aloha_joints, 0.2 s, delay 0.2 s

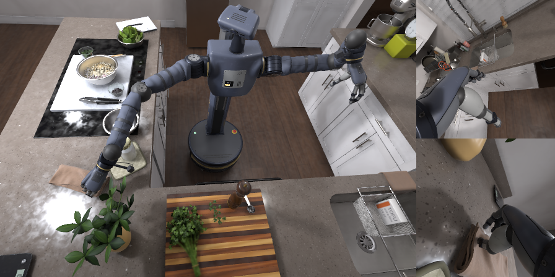R joints 96 55 -118 41 69 -33 20, 667 -705 35, 3 -48 -87, 94 -29 19, 12, tips 15 28 124, 15 66 125, 7 43 74, -10 40 66, -21 40 59. L joints 148 79 -93 108 87 -114 47, 380 440 345, 0 0 -100, -91 -42 0, 96, tips 15 12 123, 21 -106 124, 4 -106 125, -13 -107 122, -28 -104 102. Torso joints 656. Camera 984 -280 965, -52 11 -85, 9 99 7
[2.577, 1.374, -1.624, 1.888, 1.521, -1.998, 0.813, 1.00, 0.015, 0.012, 0.123, 0.021, -0.106, 0.124, 0.004, -0.106, 0.125, -0.013, -0.107, 0.122, -0.028, -0.104, 0.102, 1.673, 0.961, -2.068, 0.719, 1.199, -0.582, 0.346, 0.12, 0.015, 0.028, 0.124, 0.015, 0.066, 0.125, 0.007, 0.043, 0.074, -0.010, 0.040, 0.066, -0.021, 0.040, 0.059, 0.656]

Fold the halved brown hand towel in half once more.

[2.577, 1.373, -1.624, 1.888, 1.522, -1.998, 0.813, 1.00, 0.015, 0.012, 0.123, 0.021, -0.106, 0.124, 0.004, -0.106, 0.125, -0.013, -0.107, 0.122, -0.028, -0.104, 0.102, 1.666, 0.951, -2.062, 0.700, 1.212, -0.579, 0.331, 0.12, 0.015, 0.028, 0.124, 0.015, 0.066, 0.125, 0.006, 0.043, 0.074, -0.010, 0.040, 0.066, -0.022, 0.040, 0.059, 0.656]
